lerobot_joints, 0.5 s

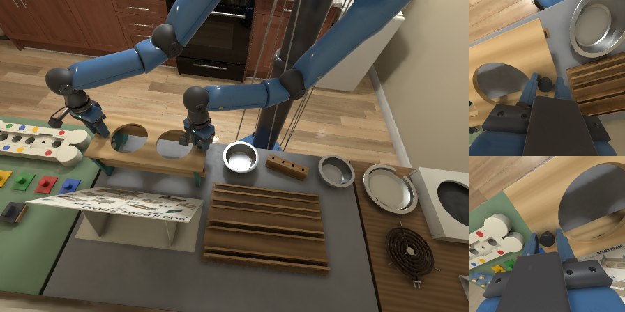R joints 30 43 49 0 -92 147, 597 -509 172, 0 0 -100, -5 100 0, 36. L joints -44 32 69 0 -101 -147, 474 -158 171, 0 0 -100, 18 98 0, 36. Torso joints 844. Base. Camera 843 95 833, -49 -16 -86, -43 90 8
{"right_j1.pos": 29.7, "right_j2.pos": 43.3, "right_j3.pos": 48.9, "right_j4.pos": 0.2, "right_j5.pos": -92.1, "right_j6.pos": 147.2, "right_grip.pos": 39, "left_j1.pos": -43.5, "left_j2.pos": 32.1, "left_j3.pos": 68.7, "left_j4.pos": 0.0, "left_j5.pos": -100.9, "left_j6.pos": -146.9, "left_grip.pos": 39, "t1.pos": 844.5, "forward.pos": 0.0, "left.pos": 0.0, "turn_left.pos": 0.0}

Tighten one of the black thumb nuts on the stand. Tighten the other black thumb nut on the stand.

{"right_j1.pos": 29.5, "right_j2.pos": 43.5, "right_j3.pos": 48.5, "right_j4.pos": 0.1, "right_j5.pos": -92.1, "right_j6.pos": 86.0, "right_grip.pos": 39, "left_j1.pos": -43.5, "left_j2.pos": 32.0, "left_j3.pos": 68.8, "left_j4.pos": 0.0, "left_j5.pos": -100.8, "left_j6.pos": -85.7, "left_grip.pos": 39, "t1.pos": 844.5, "forward.pos": 0.1, "left.pos": -0.1, "turn_left.pos": 0.0}
